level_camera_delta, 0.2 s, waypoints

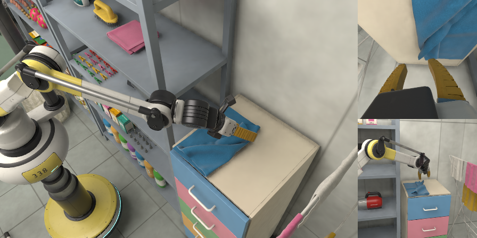R 160 810 584, 63 73 26, -61 26 74, 61. Camera 1927, -6 78 63, 100 8 0

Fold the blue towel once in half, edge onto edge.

R502502503510512502495
